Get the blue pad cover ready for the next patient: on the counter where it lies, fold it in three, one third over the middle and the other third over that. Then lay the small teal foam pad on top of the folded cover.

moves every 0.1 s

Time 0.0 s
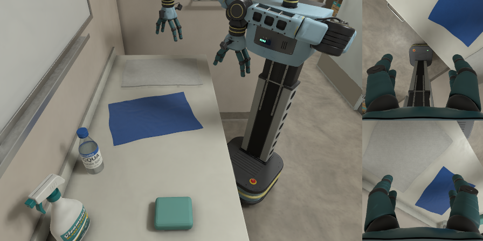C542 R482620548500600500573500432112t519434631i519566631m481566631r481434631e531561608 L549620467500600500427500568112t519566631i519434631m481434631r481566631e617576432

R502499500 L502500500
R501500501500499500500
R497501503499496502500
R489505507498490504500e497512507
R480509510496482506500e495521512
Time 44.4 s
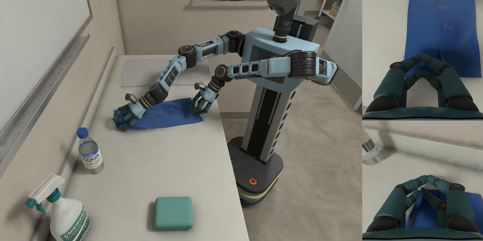C542 R430679448421550465459500591000t519504628i519514629m481505632r481489632e507644535 L515679471445582484472499596000t519503632i519494633m481495631r481504631e608606445

R498475513 L500476513501501502500
R499485508 L501486508501501501500
L501494502t500502499i500502497m500499500r500501500
Lt500503499i500501498r500502500
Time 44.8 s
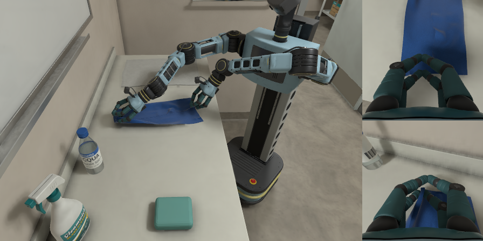C542 R429674450421550465459500591000t519504628i519514629m481505632r481489632e505641539 L515675474444581485473499596000t519504632i519493633m481494631r481505631e608604445

Li500501498m500499500r500502500
R502498501 Lt500496498i500508496m500507497r500494497
Lt500496498i500507496m500506497r500494497
Li500506497
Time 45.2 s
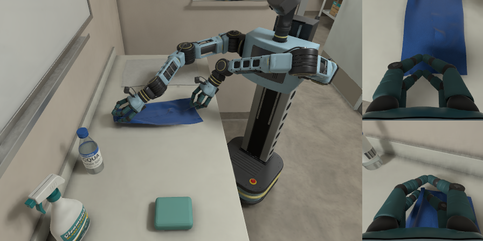C542 R429674450421550465459500591000t519504628i519514629m481505632r481489632e505641539 L515675474444581486473498596000t519506631i519494632m481494631r481506631e608604445

Lr500495498
L502500498t500504500i500499499m500498500r500502500
L502500495t500517501i500485500m500485501r500515501
L502500493t500520500i500475500m500476500r500525500
L502499492t500522500i500477500m500477500r500523500
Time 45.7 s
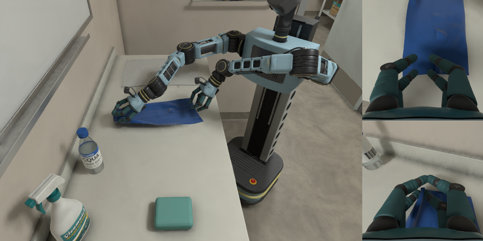C542 R429674450421550465459500591000t519504628i519514629m481505632r481489632e505641539 L515675473444581486473498596029t519522631i519478632m481478632r481522632e609604445

L502499492500499500500
L503499492t500507500m500494500
L503500492m500498500r500502500
L503500492499500500500
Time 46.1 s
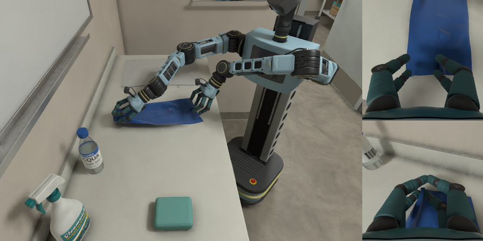C542 R429674450421550465459500591000t519504628i519514629m481505632r481489632e505641539 L516675470444582485472498596048t519532631i519468631m481468631r481532631e610604443

L502500492
L502500492t500499500i500501500m500501500r500499500
L502499492500499500500
L502499492
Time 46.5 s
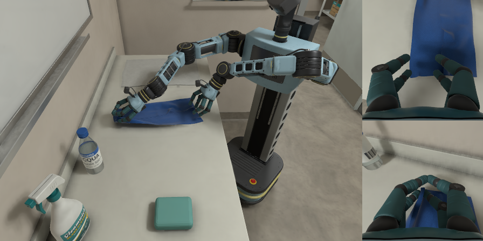C542 R429674450421550465459500591000t519504628i519514629m481505632r481489632e505641539 L516675467444582485472499596047t519532631i519468631m481469631r481531631e611604442

L503499492
L503500492499500499500
L503500492
L502500492
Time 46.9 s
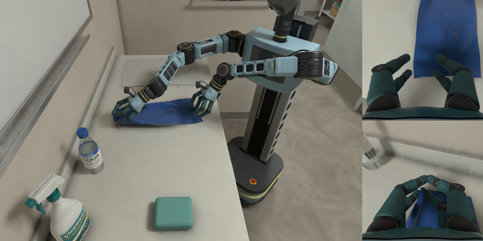C542 R429674450421550465459500591000t519504628i519514629m481505632r481489632e505641539 L516675465445582484472500596047t519531631i519468631m481469631r481531631e612604441

L502499494500499500500
hold
hold
hold
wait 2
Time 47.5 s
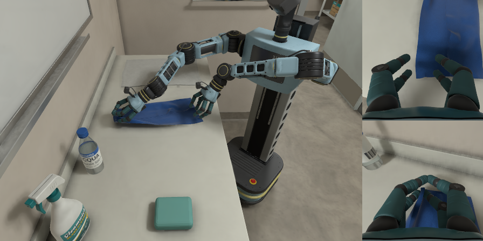C542 R429674450421550465459500591000t519504628i519514629m481505632r481489632e505641539 L516675463445582484471500596047t519531631i519468631m481469631r481531631e612604441

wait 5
L499510502
L497519503
L497525503
L498522501
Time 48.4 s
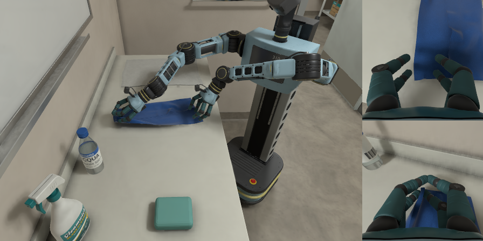C542 R429674450421550465459500591000t519504628i519514629m481505632r481489632e505641539 L516678464445582484471500596047t519531631i519468631m481469631r481531631e610607441

L501515501
hold
L502502500
hold
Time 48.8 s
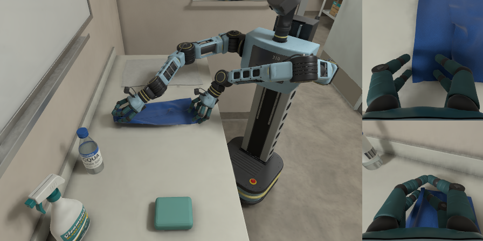C542 R429674450421550465459500591000t519504628i519514629m481505632r481489632e505641539 L515683464445582484471500596047t519531631i519468631m481469631r481531631e609608442

hold
hold
Lm500499500
hold
L501501500
hold
L502502500
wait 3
Lt500495500i500505500m500505500r500495500
L501501501
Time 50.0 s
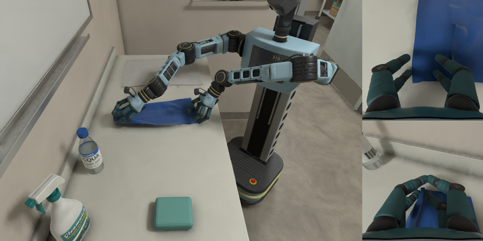C542 R429674450421550465459500591000t519504628i519514629m481505632r481489632e505641539 L515683464445582483471500596047t519531631i519469631m481469631r481531631e609608442

L500501502t500495500i500505500
L500501504t500495500i500505500m500505500r500495500
L499501504t500495500i500506500m500505500r500495500
L499501504t500495500i500506500m500505500r500495500
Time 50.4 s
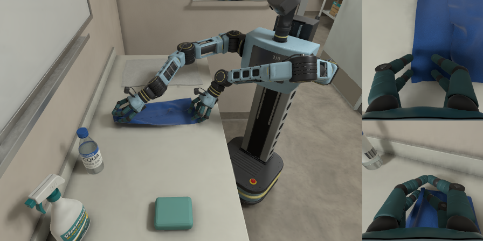C542 R429674450421550465459500591000t519504628i519514629m481505632r481489632e505641539 L515683465445582483471500596032t519524631i519476631m481472631r481526631e608608442

L499501504t500495500i500506500m500505500r500495500
L500501504t500495500i500506500m500505500r500495500
L500501504t500495500i500506500m500505500r500495500
L500501504t500495500i500506500m500506500r500495500
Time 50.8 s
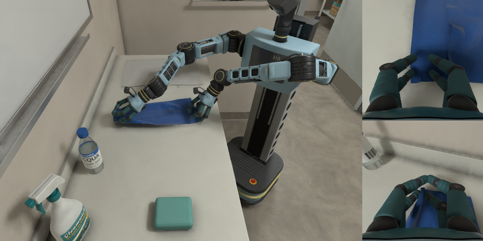C542 R429674450421550465459500591000t519504628i519514629m481505632r481489632e505641539 L514683466445582483471500596021t519518631i519482631m481475631r481522631e608609443

L500501504t500495500i500506500m500506500r500495500
L500501504t500495500i500506500m500506500r500495500
L499501504t500495500i500506500m500506500r500495500
L499501505t500495500i500506500m500507500r500495500
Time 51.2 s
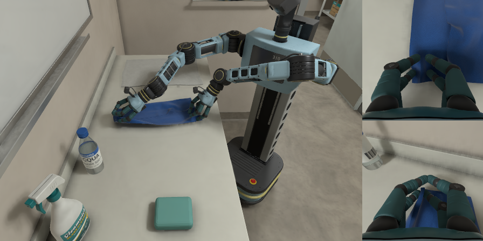C542 R429674450421550465459500591000t519504628i519514629m481505632r481489632e505641539 L514683467445582483471500596008t519512631i519488631m481478632r481516631e607609443

L499501505t500495500i500506500m500507499r500495500
L499501505t500495500i500506500m500507499r500495500
L499501505t500495500i500506500m500507499r500495500
L499500505t500494499i500506499r500495500
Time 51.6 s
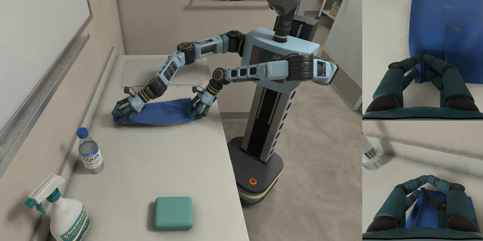C542 R429674450421550465459500591000t519504628i519514629m481505632r481489632e505641539 L513683468445582483471500596000t519507632i519494632m481484631r481510631e606609444

L500500504t500493499i500506499m500505500r500495500
L500501503m500505500r500495500
Lm500505500r500495500
Lm500505500r500495500
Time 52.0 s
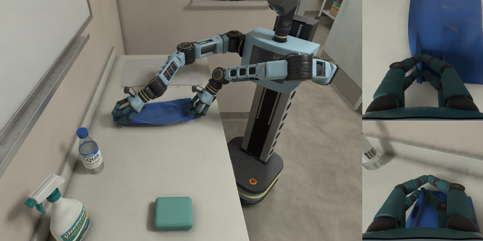C542 R429674450421550465459500591000t519504628i519514629m481505632r481489632e505641539 L513683469445582483471500596000t519505633i519493634m481488632r481505631e606609445

Lm500506499
L501502500500501500500m500507499
L501502500m500508499
Lt500494498i500509496m500506498r500495498
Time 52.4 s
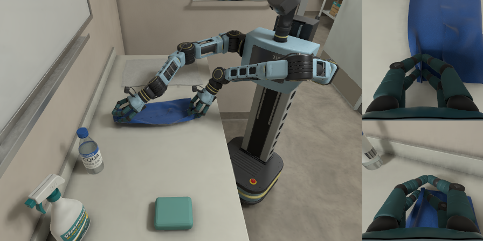C542 R429674450421550465459500591000t519504628i519514629m481505632r481489632e505641539 L513683469445582483472500596000t519505633i519493634m481489633r481505633e606609445

Lt500488494i500519491m500515493r500485492
Lt500480489i500530482m500526485r500474484
L500497503t500474483i500539472m500536476r500465474
R501499500 L500488508501500502500i500539471m500536476r500465474
L499479513501501503500
R501498501501500500500 L499473516501501503500
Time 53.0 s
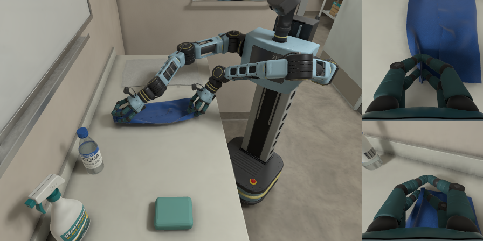C542 R429674450421550465459500591000t519504628i519514629m481505632r481489632e505641539 L512680471444581484472499596000t519503632i519494633m481489632r481504632e606608445

L499475514501501502500
hold
hold
L501498501
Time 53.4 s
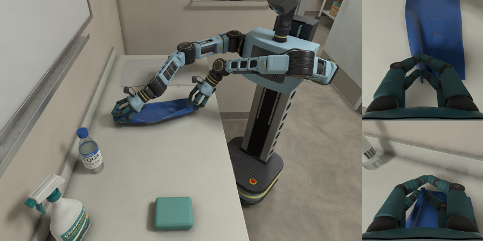C542 R429674450421550465459500591000t519504628i519514629m481505632r481489632e505641539 L512674475443581485473498596000t519503632i519494633m481489632r481504632e606606446

R502499500
hold
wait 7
R500494506 L501495505501501502500
R498489513 L499490511502502505500
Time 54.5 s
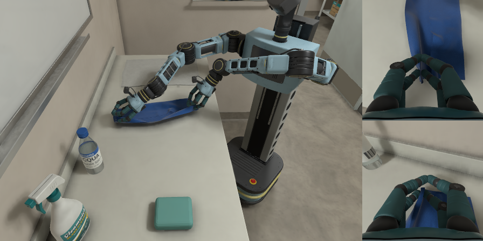C542 R429674450421550465459500591000t519504628i519514629m481505632r481489632e505641539 L512674475443581485473498596000t519503632i519494633m481489632r481504632e606606446

R495485524499501501500 L498487521503504508500
R493487531 L496488529504505510500
R491498535 L495499533505506510500
R490511536 L494511533505505509500
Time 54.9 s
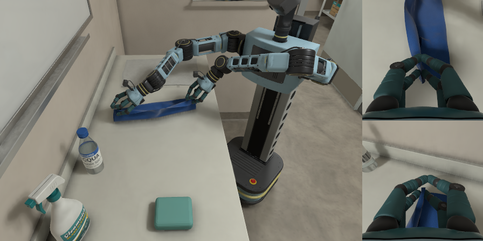C542 R427670458420549465460500592000t519504628i519514629m481505632r481489632e502640548 L510671481436576490477493597000t519503632i519494633m481489632r481504632e606605447

R490522532 L495520530504504507500
R491525528 L496522526503503505500
R494520522 L497519521
R497514516 L499514514501501502500
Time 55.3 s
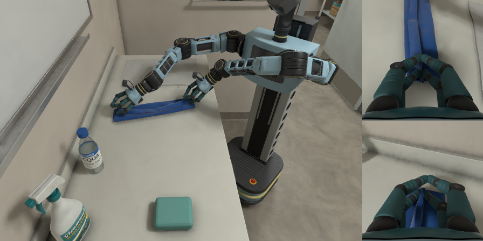C542 R423677469420549465460500592000t519504628i519514629m481505632r481489632e501642556 L508677492430571497483487598000t519503632i519494633m481489632r481504632e602609450

R499507509 L500508508
hold
hold
R501500501
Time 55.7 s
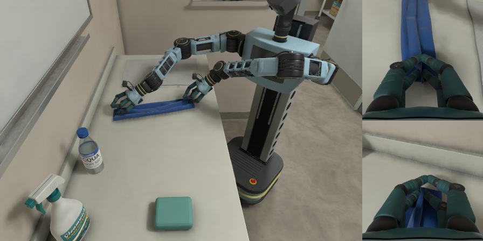C542 R422680471420549465460500592000t519504628i519514629m481505632r481489632e501643558 L507679494429570497483487598000t519503632i519494633m481489632r481504632e601610451

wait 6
R502498499t500514490i500474485m500468476r500534478 L502499499t500478486i500536475m500533479r500468477
R502498498t500499498i500486494m500485489r500518490 Lt500493493i500518487m500518489r500485489
Rt500481502i500503500m500509497r500496497 L503499498t500512499i500493497m500496498r500510498
R503499497t500477502i500511502m500519499r500485499 L503500497t500517499i500481498m500486499r500520499
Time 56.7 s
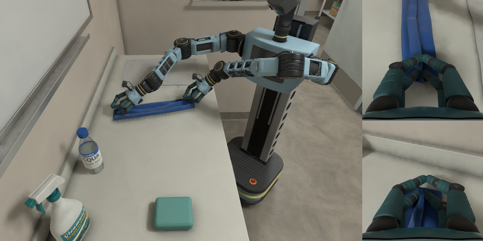C542 R422679471420549465460500592000t519499629i519512629m481507631r481490631e501643558 L507679494429570497483487598000t519506630i519494631m481489631r481506631e601610451

R503499497m500521500r500482500 Lt500516501m500483500r500522500
R503499497t500486501m500515501r500487501 L502500497t500513501m500487501r500516501e501498500
R502499497m500506500r500495500 L502499497m500495500r500506500
R502499497 L502499497
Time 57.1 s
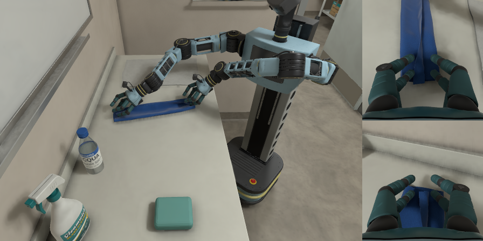C542 R422680470420549465460500592031t519477631i519524631m481526631r481475631e501643557 L508679493429570497483487598032t519524631i519476631m481475631r481525631e602610450

R503499497t500498500 L502499497
L502499497
L502499498
hold
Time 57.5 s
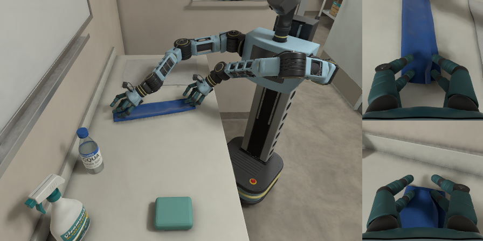C542 R423680469420549465460500592033t519475631i519524631m481525631r481475631e501643556 L508679492429570497483487598034t519525631i519475631m481475631r481525631e602609450

hold
R500489505t500499500i500502500m500501500r500499500 L500490504
R499478510 L498480507
R500462511 L498465503
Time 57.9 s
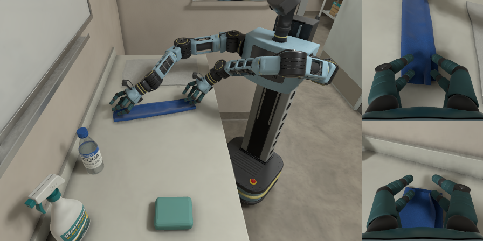C542 R422676470420549465460500592035t519474631i519526631m481526631r481474631e501642557 L507676493429570497483487598034t519525631i519475631m481475631r481525631e602608450

R502452511t500494500i500506500m500506500r500494500 L500455493t500506500i500494500m500494500r500506500
R506451515501500498500t500488500i500512500m500512500r500488500 L504454473498497503500t500518500i500482500m500482500r500518500
R511456520503500496500t500489500 L507461455496494505500t500521500i500479500m500479500r500521500
R515465527503500493500 L509472441494491507500e527485480
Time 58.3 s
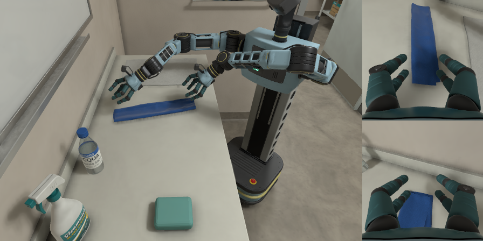C542 R424661476421552466460500592056t519464631i519536631m481536631r481464631e500637563 L508662484427568493480489597068t519543632i519459631m481459631r481541631e608603447

R517473532504500492500 L510481433493490508500e527489479
R517477535504500491500 L511487430493489509500e527493478
R518479536504500491500 L511489428493488509500e526497477
R518480535504500491500 L512490429493488509500e525500479
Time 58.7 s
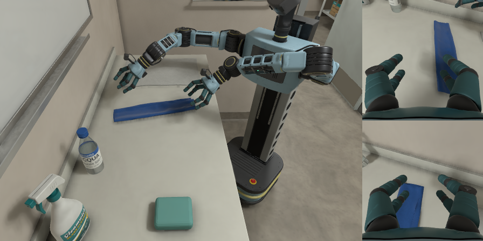C542 R429654487427560468460500592059t519462631i519538631m481538631r481462631e501633572 L511657461422560479469493595077t519547631i519454631m481453631r481547631e617599440

R518480535504500491500 L511490429493488509500e523503480
R518480535504500491500 L511490430493489509500e523505481
R518480535504500491500 L511490429493489509500e521507481
R519480535504500491500 L512490428492489509500e520509482
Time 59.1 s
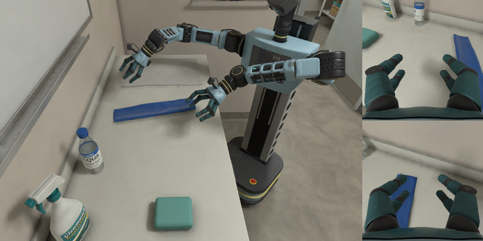C542 R435648498433568470460500591059t519462631i519538631m481538631r481462631e502631581 L514654437420550465458497591077t519547631i519453631m481453631r481547631e625601433

R519480534504500492500 L512490428492488509500e518511483
R518481534504500492500 L512490429492488509500e516512485
R518481535504500491500 L511490430493488509500
R518480536504500491500 L511490429493489509500
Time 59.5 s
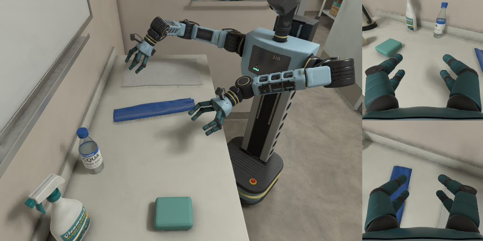C542 R440642510439575473459500591059t519462631i519538631m481538631r481462631e505629588 L517651414422538451447499585077t519547631i519453631m481453631r481547631e631604428

R518480536504501491500 L511490429493489509500
R518480536504501491500 L511491428492489509500e507517489
R518481535504501491500 L510490428492488509500e503517491
R518480536504500491500 L505493428493489508500e495519494
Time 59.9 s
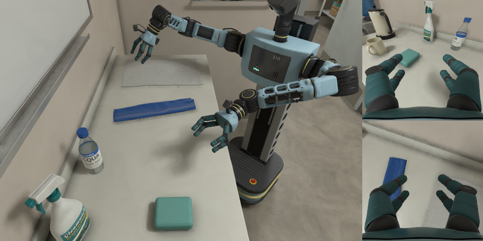C542 R446636521446581477460500592059t519462631i519538631m481538631r481462631e507628593 L520647390425526439437500577077t519547631i519453631m481453631r481547631e635609424

R517481535504500491500 L498496430494490508500e486522497
R515483530503500492500 L486502436
R511487524503500494500 L476507442497496503500
R507492514 L468510448
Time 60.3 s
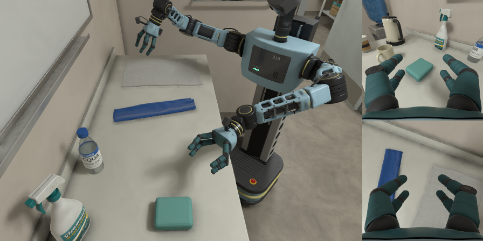C542 R450631531453586479459500591059t519462631i519538631m481538631r481462631e508628596 L515648368429520433431500573077t519547631i519453631m481453631r481547631e629616424

R504496507 L465512454
L471509466
L478508477500500500500
L485504487e456540536
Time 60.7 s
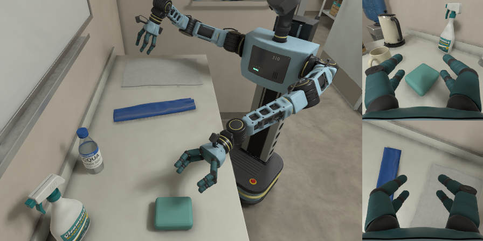C542 R451630532454586480459500591059t519462631i519538631m481538631r481462631e509628596 L507652356429521432431501572077t519547631i519453631m481453631r481547631e612628431

L491499494500501502500e465538534
L495495500499501503500e477526523
hold
hold
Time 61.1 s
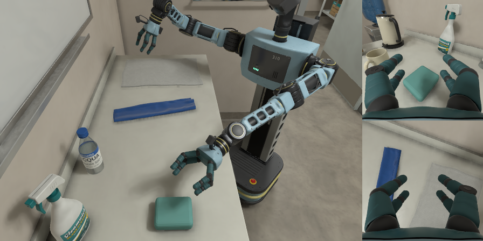C542 R451630532454586480459500591059t519462631i519538631m481538631r481462631e509627596 L504652355429519433431500573077t519547631i519453631m481453631r481547631e604637439

R502499500
hold
R501501500 L503501502
R502506500e500505499 L503506502e499508501
